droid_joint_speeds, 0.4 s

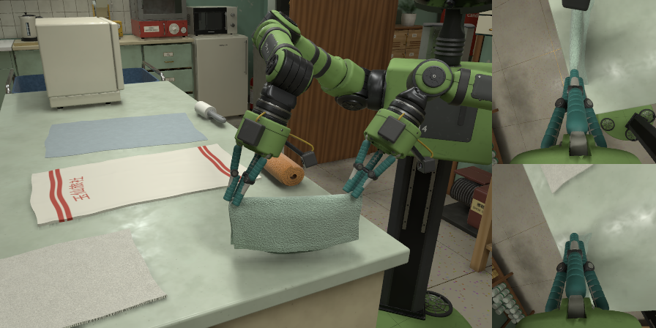R joints -50 144 44 79 98 -70 69, 618 -342 134, 36 -29 -88, -59 -81 3, 7. L joints 100 6 -84 88 -103 68 -130, 522 -153 136, 42 -43 -80, -61 -78 11, 6. Torso joints 583. Camera 1226 -96 466, -87 -32 -38, -35 94 0

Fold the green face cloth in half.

[0.45, -0.76, -0.30, 1.07, -0.66, 0.26, 0.60, 0.92, 0.10, -0.26, -0.23, 0.52, -0.52, 0.20, 0.73, 0.96, 0.000]
